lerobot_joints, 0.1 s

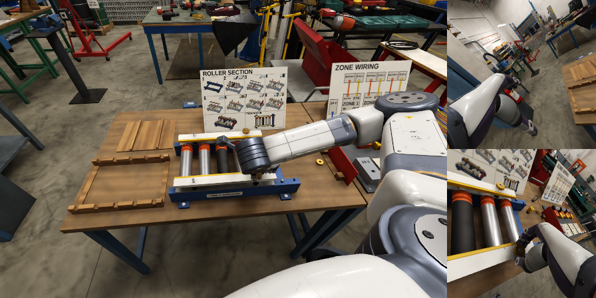R joints 79 63 -103 133 45 -104 137, 409 -311 135, 1 1 -100, 44 -90 -1, 23, tips 13 29 124, 24 66 125, 6 67 125, -10 43 56, -22 42 51. L joints 103 98 -64 129 80 -69 35, 440 396 485, 42 0 -91, -91 0 -42, 96, tips 15 12 123, 21 -106 124, 4 -106 125, -13 -107 122, -28 -104 102. Torso joints 794. Base. Camera 121 -36 657, 61 -31 -72, -45 -89 0
{"right_j1.pos": 79.5, "right_j2.pos": 62.6, "right_j3.pos": -103.3, "right_j4.pos": 132.8, "right_j5.pos": 45.4, "right_j6.pos": -103.6, "right_j7.pos": 137.0, "right_grip.pos": 24, "right_thumb_x.pos": 13.2, "right_thumb_y.pos": 28.7, "right_thumb_z.pos": 123.6, "right_index_x.pos": 24.0, "right_index_y.pos": 66.0, "right_index_z.pos": 124.7, "right_middle_x.pos": 6.5, "right_middle_y.pos": 66.7, "right_middle_z.pos": 124.6, "right_ring_x.pos": -10.4, "right_ring_y.pos": 42.8, "right_ring_z.pos": 55.6, "right_little_x.pos": -22.0, "right_little_y.pos": 42.4, "right_little_z.pos": 50.6, "left_j1.pos": 102.8, "left_j2.pos": 97.9, "left_j3.pos": -63.5, "left_j4.pos": 129.3, "left_j5.pos": 80.2, "left_j6.pos": -68.9, "left_j7.pos": 34.7, "left_grip.pos": 100, "left_thumb_x.pos": 15.0, "left_thumb_y.pos": 12.0, "left_thumb_z.pos": 123.1, "left_index_x.pos": 21.1, "left_index_y.pos": -105.7, "left_index_z.pos": 124.2, "left_middle_x.pos": 4.0, "left_middle_y.pos": -106.2, "left_middle_z.pos": 125.3, "left_ring_x.pos": -12.6, "left_ring_y.pos": -106.9, "left_ring_z.pos": 121.5, "left_little_x.pos": -28.2, "left_little_y.pos": -104.4, "left_little_z.pos": 102.2, "t1.pos": 794.5, "forward.pos": 0.0, "left.pos": 0.0, "turn_left.pos": 0.0}

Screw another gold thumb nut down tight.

{"right_j1.pos": 77.2, "right_j2.pos": 57.6, "right_j3.pos": -99.1, "right_j4.pos": 127.1, "right_j5.pos": 54.3, "right_j6.pos": -111.4, "right_j7.pos": 150.1, "right_grip.pos": 8, "right_thumb_x.pos": 19.3, "right_thumb_y.pos": 44.8, "right_thumb_z.pos": 119.6, "right_index_x.pos": 22.9, "right_index_y.pos": 59.2, "right_index_z.pos": 122.6, "right_middle_x.pos": 6.3, "right_middle_y.pos": 61.3, "right_middle_z.pos": 122.5, "right_ring_x.pos": -10.7, "right_ring_y.pos": 43.1, "right_ring_z.pos": 55.3, "right_little_x.pos": -21.6, "right_little_y.pos": 42.4, "right_little_z.pos": 50.5, "left_j1.pos": 102.8, "left_j2.pos": 97.7, "left_j3.pos": -63.6, "left_j4.pos": 129.2, "left_j5.pos": 80.1, "left_j6.pos": -68.9, "left_j7.pos": 34.8, "left_grip.pos": 100, "left_thumb_x.pos": 15.0, "left_thumb_y.pos": 12.0, "left_thumb_z.pos": 123.1, "left_index_x.pos": 21.1, "left_index_y.pos": -105.6, "left_index_z.pos": 124.2, "left_middle_x.pos": 4.0, "left_middle_y.pos": -106.2, "left_middle_z.pos": 125.3, "left_ring_x.pos": -12.6, "left_ring_y.pos": -106.9, "left_ring_z.pos": 121.5, "left_little_x.pos": -28.2, "left_little_y.pos": -104.4, "left_little_z.pos": 102.2, "t1.pos": 794.4, "forward.pos": 0.0, "left.pos": -0.1, "turn_left.pos": 0.0}
